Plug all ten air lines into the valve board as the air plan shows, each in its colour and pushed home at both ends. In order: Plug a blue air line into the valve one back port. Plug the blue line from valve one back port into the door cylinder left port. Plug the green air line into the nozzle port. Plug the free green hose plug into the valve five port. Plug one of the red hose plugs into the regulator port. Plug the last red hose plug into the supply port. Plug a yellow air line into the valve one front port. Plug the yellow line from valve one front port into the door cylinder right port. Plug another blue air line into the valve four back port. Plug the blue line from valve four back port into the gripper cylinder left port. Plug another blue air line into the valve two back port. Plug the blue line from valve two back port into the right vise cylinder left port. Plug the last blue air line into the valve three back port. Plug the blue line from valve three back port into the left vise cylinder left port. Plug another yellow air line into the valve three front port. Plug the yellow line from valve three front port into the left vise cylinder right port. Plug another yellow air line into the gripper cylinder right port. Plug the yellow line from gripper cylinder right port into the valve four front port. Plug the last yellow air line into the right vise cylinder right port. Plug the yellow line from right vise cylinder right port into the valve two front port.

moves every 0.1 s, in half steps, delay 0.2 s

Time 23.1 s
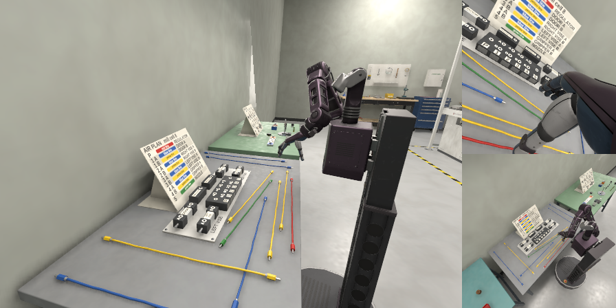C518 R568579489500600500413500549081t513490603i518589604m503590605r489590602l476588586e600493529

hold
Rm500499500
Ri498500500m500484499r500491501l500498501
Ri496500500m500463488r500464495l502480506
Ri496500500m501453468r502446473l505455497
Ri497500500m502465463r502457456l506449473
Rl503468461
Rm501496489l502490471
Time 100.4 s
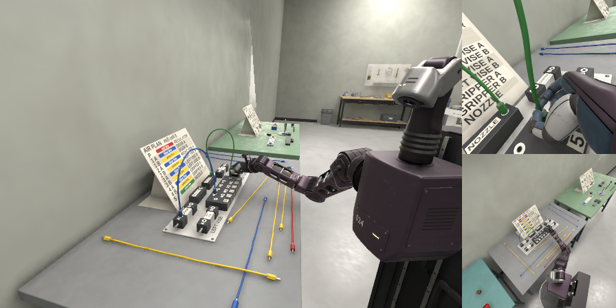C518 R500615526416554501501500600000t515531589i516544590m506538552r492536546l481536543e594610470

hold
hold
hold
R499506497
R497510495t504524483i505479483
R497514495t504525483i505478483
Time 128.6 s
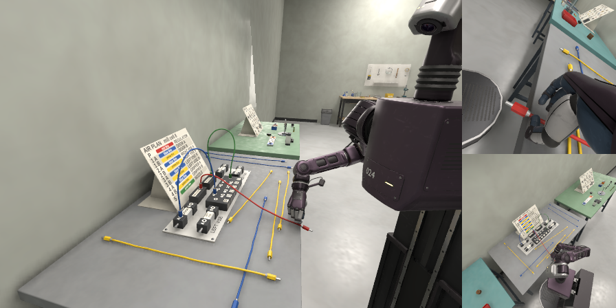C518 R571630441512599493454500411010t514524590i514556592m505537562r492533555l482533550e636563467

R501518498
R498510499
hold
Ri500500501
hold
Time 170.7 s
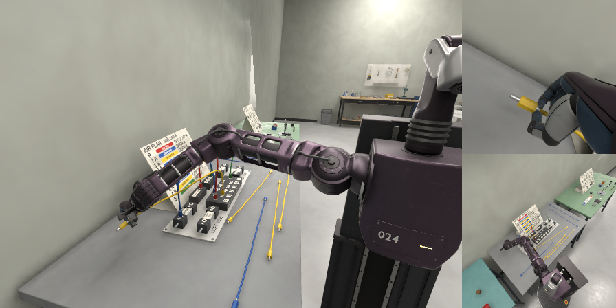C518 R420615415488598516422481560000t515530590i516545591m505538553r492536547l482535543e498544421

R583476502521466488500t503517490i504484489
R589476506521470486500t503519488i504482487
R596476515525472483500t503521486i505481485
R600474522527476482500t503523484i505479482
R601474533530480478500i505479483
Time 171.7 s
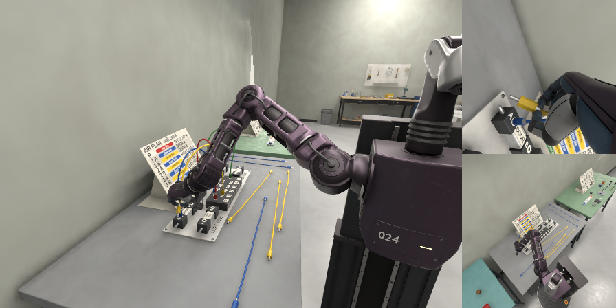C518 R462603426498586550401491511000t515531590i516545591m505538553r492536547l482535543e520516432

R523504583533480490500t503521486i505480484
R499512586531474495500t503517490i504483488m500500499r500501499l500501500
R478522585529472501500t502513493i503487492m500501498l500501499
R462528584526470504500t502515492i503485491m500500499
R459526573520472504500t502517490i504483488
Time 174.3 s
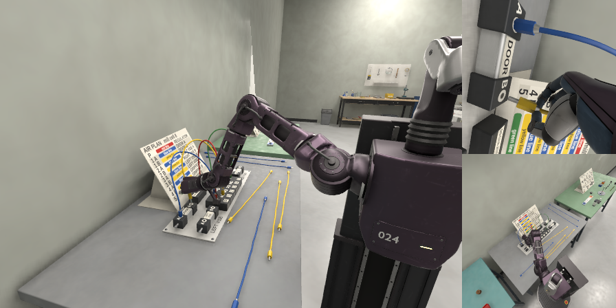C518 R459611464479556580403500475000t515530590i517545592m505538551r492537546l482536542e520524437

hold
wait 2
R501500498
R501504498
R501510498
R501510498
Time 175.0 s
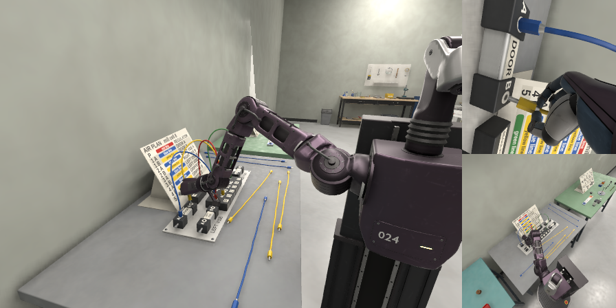C518 R459613465479556580403500475000t515530590i517545592m505538551r492537546l482536542e519525437

R501504496
R504500493
R508500490t502513493i502487491m500500501r500500501l500499501
R510500489t502516491i502485489
R511500487t502518489i503483487
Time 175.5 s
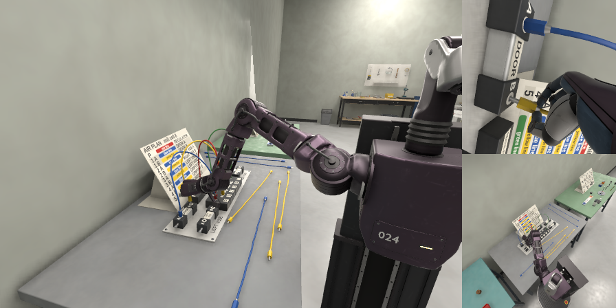C518 R459614465479556580403499475000t515530590i517545592m505538551r492537546l482536542e519527437

R511500485t503520487i504481485
R509500486501498498500t504522486i505479483
R508502490t504523484i506478481
R504506493
hold
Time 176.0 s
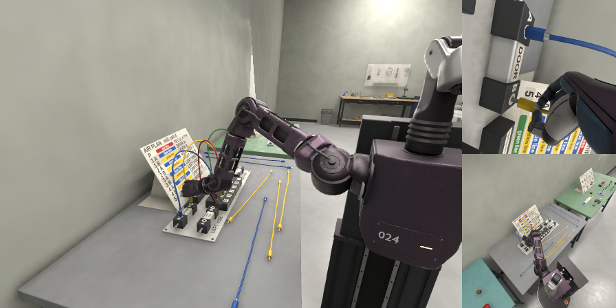C518 R461614463479556580403500474000t515531590i516545592m505538552r492537547l481535543e519526437

hold
hold
R505506491t504525482i506476479
R509508490t504525481i506476478
R509514490
R506516494
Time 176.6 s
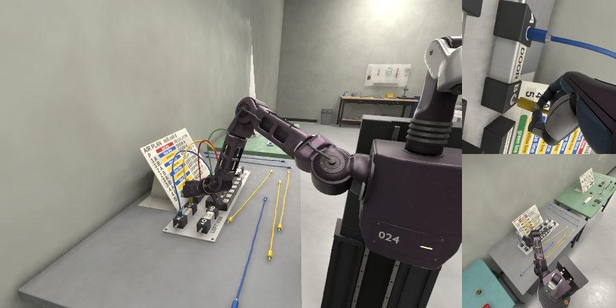C518 R462614462478555580403500474000t515531590i516545592m505538552r492537547l481535543e519526437

R504520493
R503524492
hold
R503520492
hold
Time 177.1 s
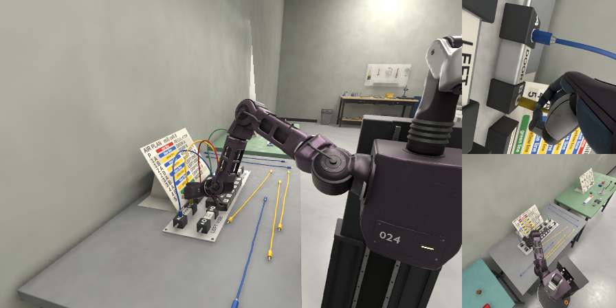C518 R463616462478555581403499474000t515533589i516546592m505538552r492537547l481535543e518528437

hold
R505508491t504521484i506477481m500499501r500499500
R504502493t502511493i503488491m500499504r500498502l501499502
R504500493t500497499i500503498m500499507r500498506l501499504
R504496493t500491502i499508500m500501506r500498507l501498506
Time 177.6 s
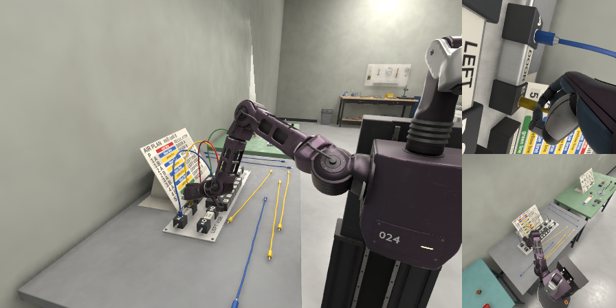C518 R462616462478555580403499474000t515533590i515546592m505538553r492536547l481535543e518528437

Rt500490502i499509500m500500505r500499507
R503494492i499507500m500499503r500500505
R503490491t500498500i500502500m500499503l500500501
R503482484i500499500r500500502l500500501
R508464475
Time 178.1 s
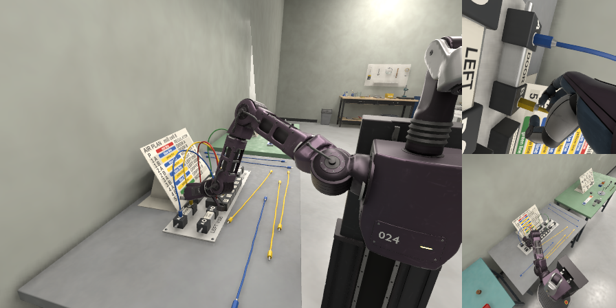C518 R463616461478556580404500474011t514523591i514557592m506536561r492534556l482532549e519527437

R512446470r500500499
R518428472
R516420478
R514430484
R510450489
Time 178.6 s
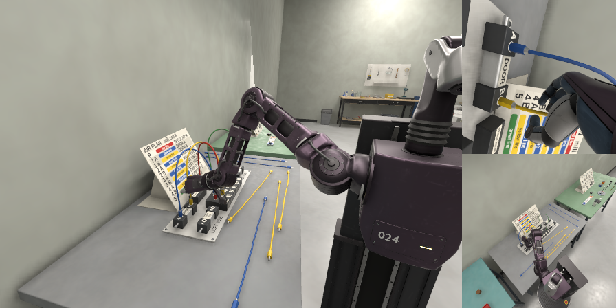C518 R465604456478556580403500474010t514524591i514555592m506536563r492534556l482532550e523518437

R504474493
R501490496
hold
hold
hold
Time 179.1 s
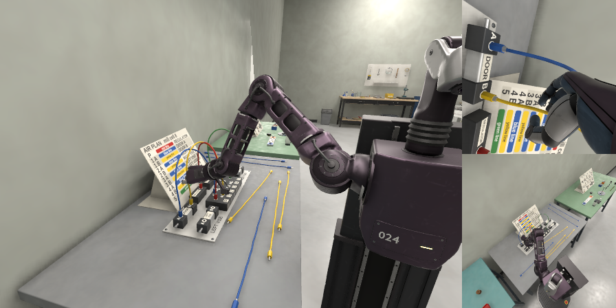C518 R467595454478556580403500474010t514524591i514555592m506536563r492534556l482532550e529510435

hold
R501496498
R501488498e494490498
R501476498e492478497
R501464496e494466500
R501454496e498458499
R501444496e503450499
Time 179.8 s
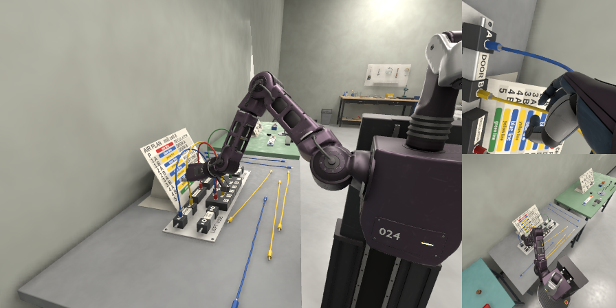C518 R467592454478556580403500474010t514524591i514555592m506536563r492534556l482532550e529507434

R501440498e503446497
R501446498e501450498
R501452496e498456499
R501454496e498458499
R501454496e497458501
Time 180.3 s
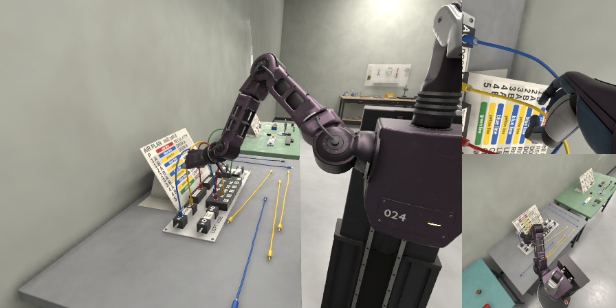C518 R467580454478556580403500474010t514524591i514555592m506536563r492534556l482532550e530495434

R501454498e496456501
R501454498e496456501
R501452498e498456499
R501452496e498456499
R501452496e498456499
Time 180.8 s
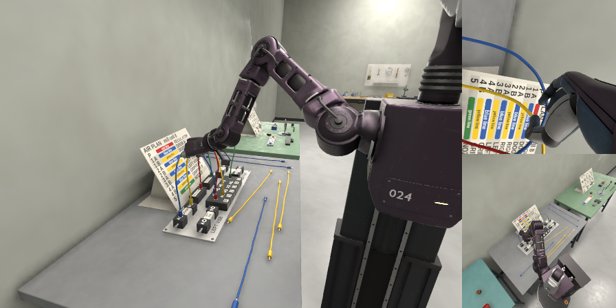C518 R467569454478556580403500474010t514524591i514555592m506536563r492534556l482532550e529484434

R501454496e497458501
R501452496e497456501
R501452496e497454501
R501452496e496454501
R501454498e496456501
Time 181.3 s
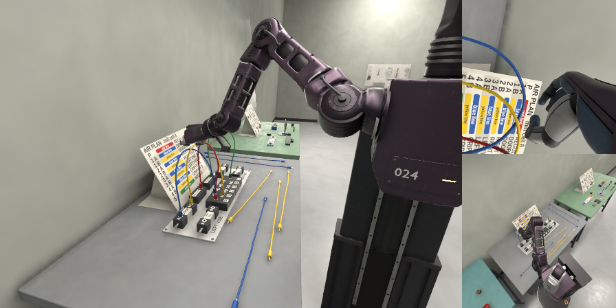C518 R467557454478556580403500474010t514524591i514555592m506536563r492534556l482532550e530472434

R501462498e492464504
R501472496e492474504
hold
hold
hold
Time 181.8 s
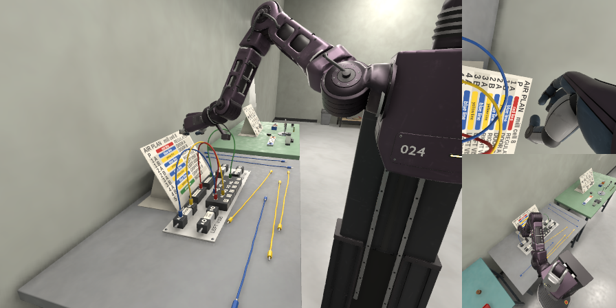C518 R467548454478556580403500474010t514524591i514555592m506536563r492534556l482532550e529462434

hold
hold
B499499498
B497495491
B493488479
B488481466
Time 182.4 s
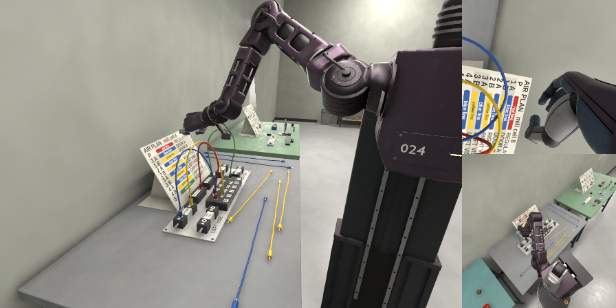C518 R467548455479556580403500474010t514524591i514555592m506536563r492534556l482532550e529462435

B483475454
R500500506 B480470444
R503498503 B477465435
B474462429
B471460424
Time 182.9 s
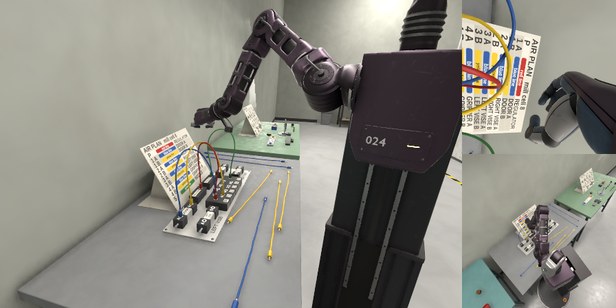C518 R475548489492556582401500490010t514524591i514555592m506536563r492534556l482532550e532462456

B471459423
B471459422
B472460423
B474462428
B477465436
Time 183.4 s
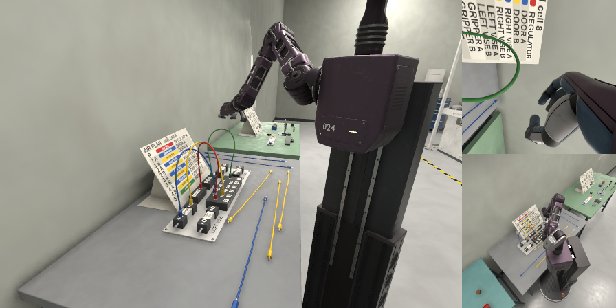C518 R502548546515556582402500518010t514524591i514555592m506536563r492534556l482532550e547462497

B479469444
B483475454
B488481465
B492488477
B497495489
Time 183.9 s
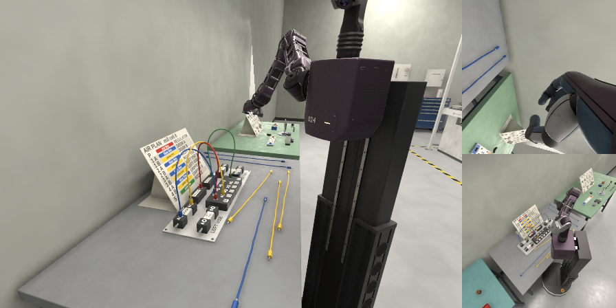C518 R533548582532556576408500538010t514524591i514555592m506536563r492534556l482532550e568462527

B500496492
B502490485
B502481472
B503473459
B503466447
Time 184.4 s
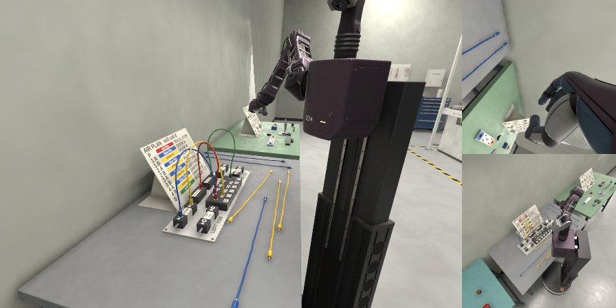C518 R541547588536555575410500544010t514524591i514555592m506536563r492534556l482532550e574462533

B503459438
B503455432
B504452426
B504450422
B503449421
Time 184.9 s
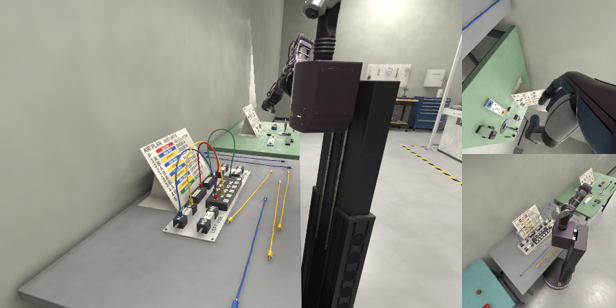C518 R567548617551556565421500562010t514524591i514555592m506536563r492534556l482532550e586462553

B503450423
B503453427
B503457434
B503462441
B503468451
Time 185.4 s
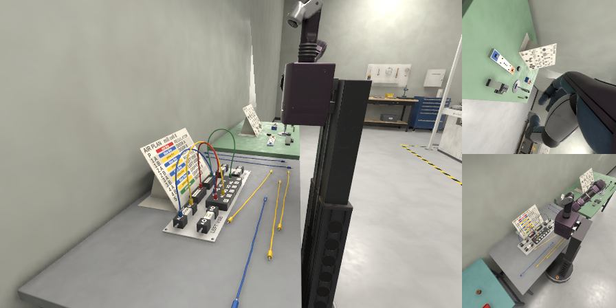C518 R609548643568556548442500581010t514524591i514555592m506536563r492534556l482532550e610462575

B502475461
B502483473
B501491486
hold
hold
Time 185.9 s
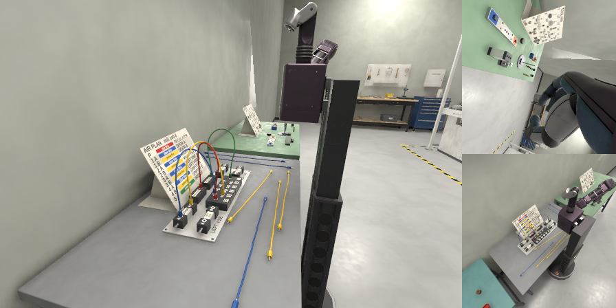C518 R634548650574556537455500589010t514524591i514555592m506536563r492534556l482532550e627462585

hold
hold
hold
hold
hold
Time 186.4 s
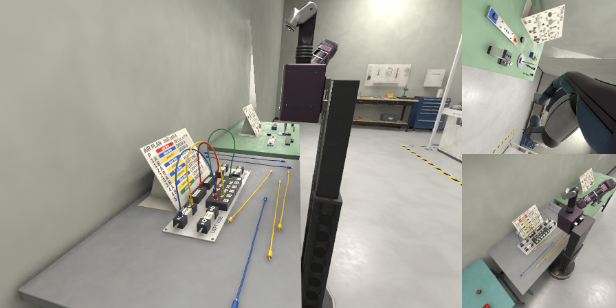C518 R634548650574556537455500589010t514524591i514555592m506536563r492534556l482532550e627462586

hold
R496498499
R486504504498494499500
R463512515492484497500
R432526528484468497500e472508533
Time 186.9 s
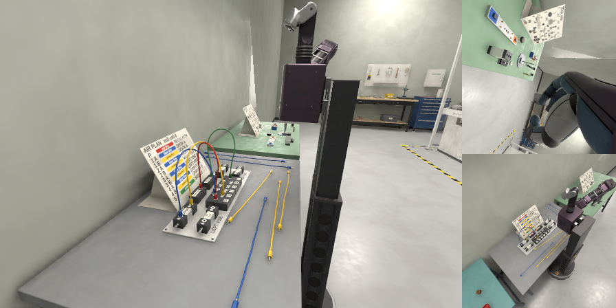C518 R634548650574556538455500589010t514524591i514555592m506536563r492534556l482532550e627462586

R398544536474450496500e457514549
R365566533466434493500e448524561
R343590518457422490500e441536569
R333614489447412489500e434552573
R335636456437404486500e434570573
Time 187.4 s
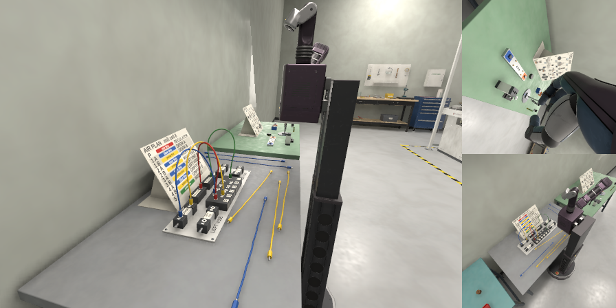C518 R612559658559562551426518565010t514524591i514555592m506536563r492534556l482532550e620464594

R352648420432400484500e438588568
R383650390430402483500e443600559
R419648364425404484500
R456638351426410482500
R491618350430420483500
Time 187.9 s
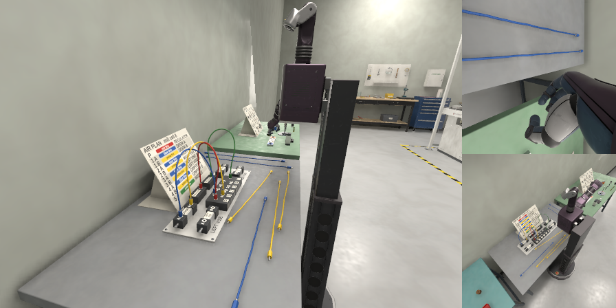C518 R576593642527584546412541477010t514524591i514555592m506536563r492534556l482532550e603481611

R522596358435432485500
R542574373441442487500
R555556392447452487500e512592489
R558540412456462488500e518578485
R558528433464474488500e523562482
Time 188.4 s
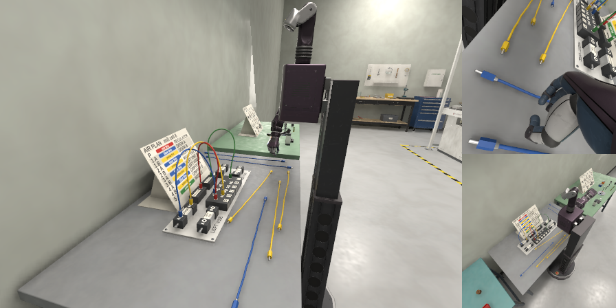C518 R579619607522597509452519415010t514524591i514555592m506536563r492534556l482532550e600509615

R543516451475482492500e518544485
R526508471485490493500
hold
hold
R498500499500500500500
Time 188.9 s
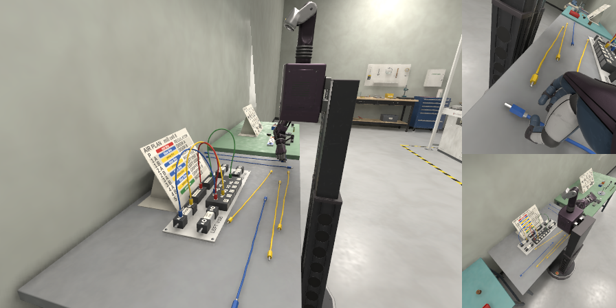C518 R590624594529595491469500405010t514524591i514555592m506536563r492534556l482532550e604522612

hold
hold
R502508494
R504520493
R508534490
R509540490
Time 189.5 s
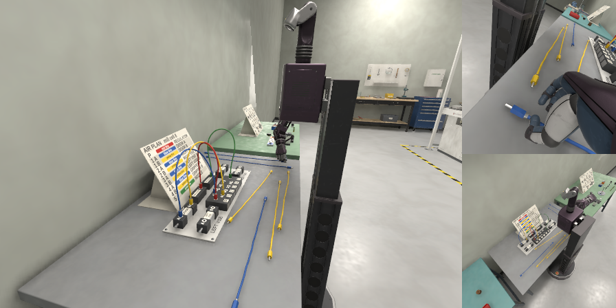C518 R590625594529595490469500405010t514524591i514555592m506536563r492534556l482532550e604523612

R507538492
R502530494
R499518497
R498510499
hold
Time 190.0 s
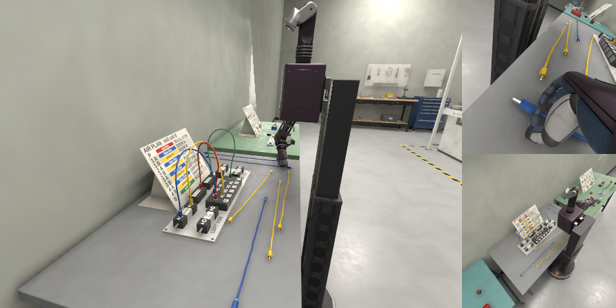C518 R592633592529595490469500405010t514524591i514555592m506536563r492534556l482532550e605532608

hold
Rt500504500i501495500
hold
Ri501495500
Ri500495500
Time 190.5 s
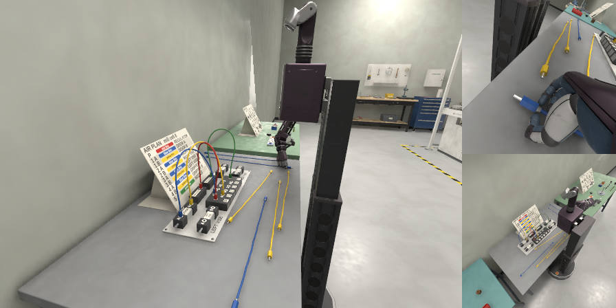C518 R592635592529595490469500405007t515525590i515553592m506536563r492534556l482532550e605533608

Rt499500500i499500500
Rt500501499i501497499m500500499r500500499
Rt500506497i501493496m500500497r500500497l500500498
Rt501509496i502490495l501500498
Rt501507497i501493497m500500497
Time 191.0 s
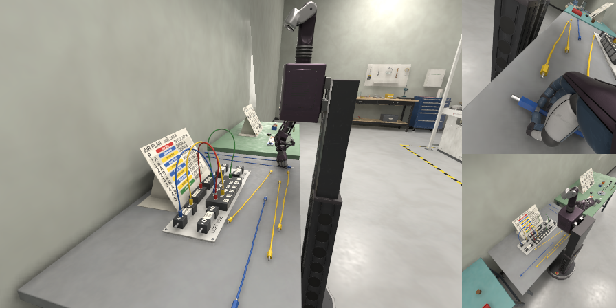C518 R592635592529595490469500405002t515528590i516548591m506536562r492534555l482532550e605533608

Rt500504499i500496499m500500497r500500498l501500498
Rt500503499i500497499r500500498
Rm500500497r500500498l500500498
Ri501496499r500500498l500500498
Rm500500497r500500498
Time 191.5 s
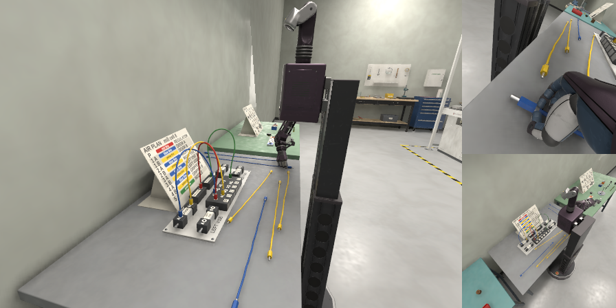C518 R592635592529595490469500405000t515529590i516546591m506537557r492534552l483533546e605533608

hold
hold
R501500498t500505499i500496498m500501499r499501499l500501499
hold
hold
Rt501506498i501495498r500501499l500501499
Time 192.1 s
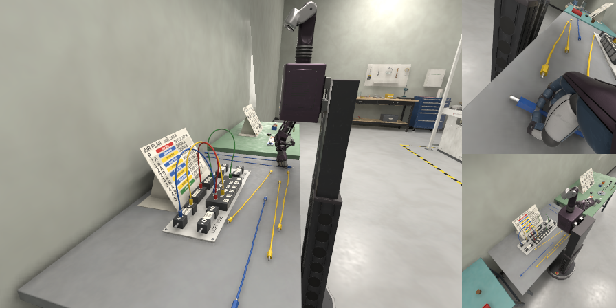C518 R592635592529595490469500405000t515529590i516546591m506537554r492534550l482533545e605533608

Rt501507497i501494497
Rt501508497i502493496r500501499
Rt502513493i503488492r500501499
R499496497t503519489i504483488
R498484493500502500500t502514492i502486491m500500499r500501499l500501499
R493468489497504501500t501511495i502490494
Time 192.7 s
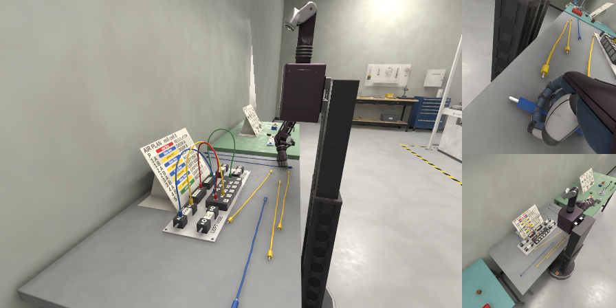C518 R592635592529595490469500405000t515530590i516545591m506537553r492535548l482534543e605533608

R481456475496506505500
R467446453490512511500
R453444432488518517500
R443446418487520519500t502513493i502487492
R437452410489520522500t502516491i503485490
